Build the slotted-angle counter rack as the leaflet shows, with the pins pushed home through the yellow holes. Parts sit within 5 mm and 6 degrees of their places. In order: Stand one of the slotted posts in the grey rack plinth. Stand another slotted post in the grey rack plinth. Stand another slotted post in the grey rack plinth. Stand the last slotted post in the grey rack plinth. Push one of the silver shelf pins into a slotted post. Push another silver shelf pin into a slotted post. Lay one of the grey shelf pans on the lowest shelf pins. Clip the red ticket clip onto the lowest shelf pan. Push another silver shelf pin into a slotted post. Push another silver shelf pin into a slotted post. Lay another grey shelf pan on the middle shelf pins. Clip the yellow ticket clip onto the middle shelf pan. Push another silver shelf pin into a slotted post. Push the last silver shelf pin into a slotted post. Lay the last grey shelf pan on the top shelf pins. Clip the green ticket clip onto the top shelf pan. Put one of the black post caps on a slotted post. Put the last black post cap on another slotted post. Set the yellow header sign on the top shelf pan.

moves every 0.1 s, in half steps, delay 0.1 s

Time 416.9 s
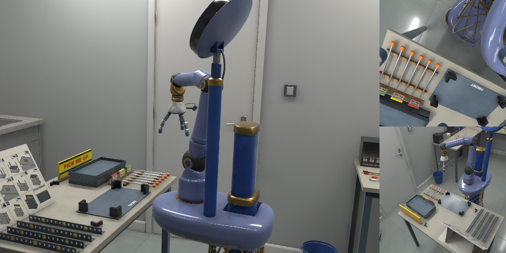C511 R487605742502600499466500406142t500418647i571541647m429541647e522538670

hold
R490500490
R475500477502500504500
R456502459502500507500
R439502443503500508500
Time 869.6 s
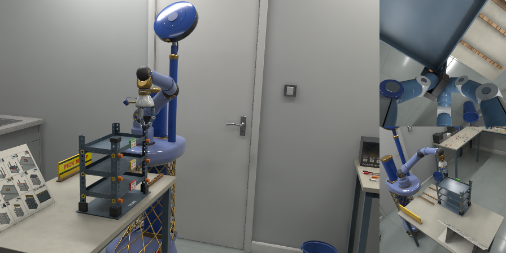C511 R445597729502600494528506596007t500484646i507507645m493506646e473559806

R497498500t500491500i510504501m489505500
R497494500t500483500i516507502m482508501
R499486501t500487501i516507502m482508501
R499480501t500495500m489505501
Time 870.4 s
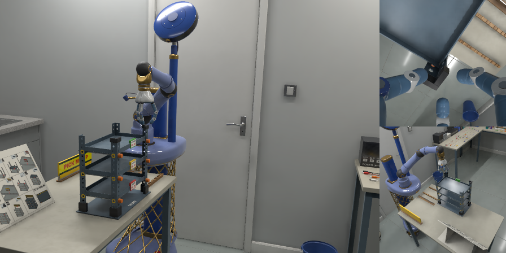C511 R444590729502600494528506596042t500470646i525515646m474515647e468556806

R495482506
R499494501
hold
hold
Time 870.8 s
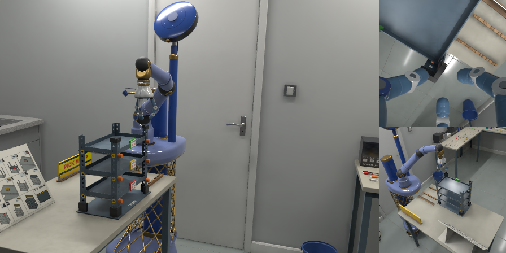C511 R443586730502600494528506596042t500471646i525515646m475515647e467555806

R491500516500494503500
R480498533499486504500e522494520
R471494552499480507500
R461494565499474510500
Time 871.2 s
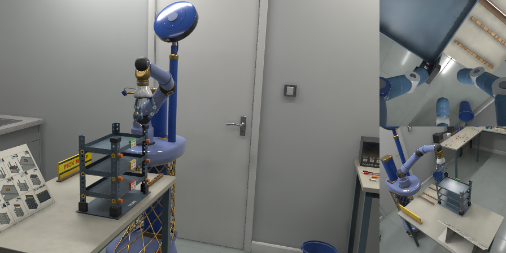C511 R441586733501600493523506597042t500471646i525515646m475515647e469554808

R457496569499472510500
R456498568499472510500
R450502565498470511500
R444506563498470511500
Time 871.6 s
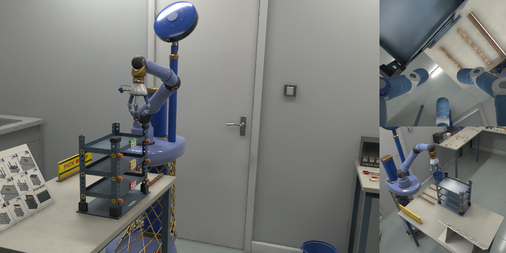C511 R432585747496599491503509600042t500471646i525515646m475515647e475549819

R438512557496472510500e507484537
R431518553496472510500
R428518553496472510500
R430518552496472510500
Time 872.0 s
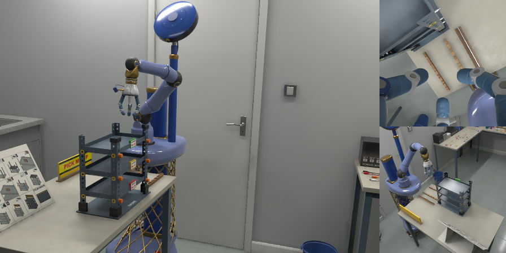C511 R417588761492598485478513597042t500471646i525515646m475515647e475543831

R430520552495472511500
R428520551493472510500
R431520550495472509500
R428520551495472511500
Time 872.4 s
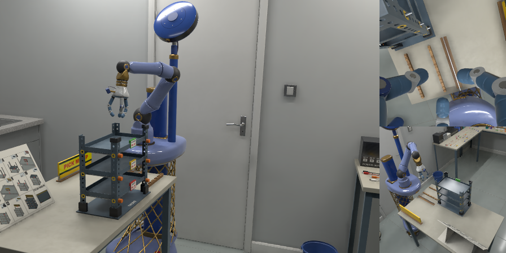C511 R403592770490597479459516590042t500471646i525515646m475515647e472539836

R428524548495472511500
R429530543495472511500
R426538538496472513500e453470521
R425542534495472514500e444470522
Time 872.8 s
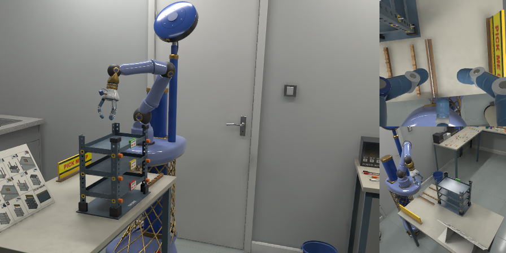C511 R386599781488595471437516576042t500471646i525515646m475515647e461531842

R426544529495474514500e440472520
R427544528495476514500e434476521
R426544527495474514500e429478521
R425544528493474516500e427482514
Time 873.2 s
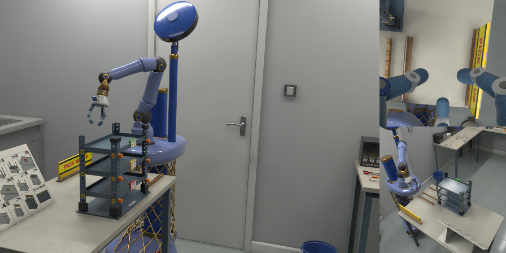C511 R370609787487593465422512561042t500471646i525515646m475515647e445525846

R426544529493474516500e425484512
R427544528495474514500e414488524
R427546528495476514500
R429552529495476514500
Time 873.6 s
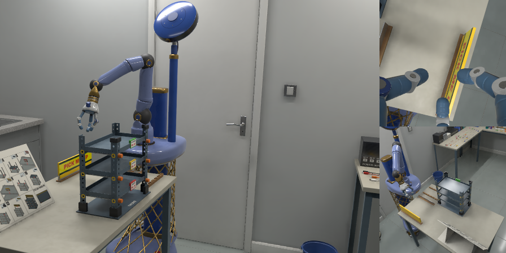C511 R355619792486589458410506544042t500471646i525515646m475515647e425523852

R440560523498482511500
R452570516497488509500
R466578507497494506500
R479582502
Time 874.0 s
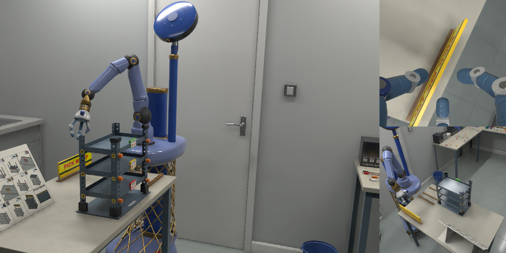C511 R343633796486587453405501531042t500471646i525515646m475515647e401527864

R487570499
R491550497
R496524499
hold
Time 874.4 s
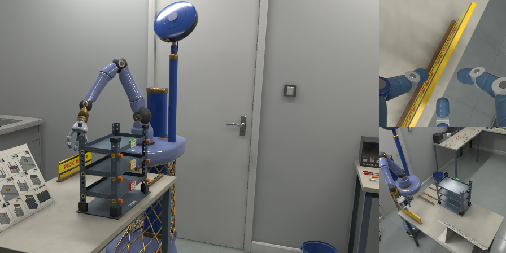C511 R341646796485587453405501531042t500471646i525515646m475515647e390532866

hold
hold
hold
R500506500
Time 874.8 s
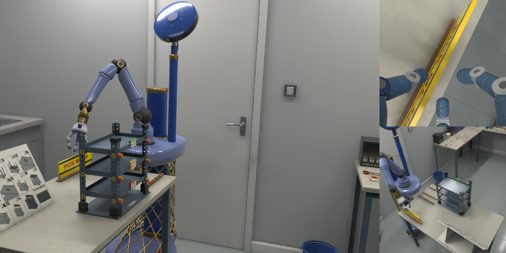C511 R341647796485587453405500531042t500471646i525515646m475515647e390532866

R499514499
R499524499
R501530499
R501532499
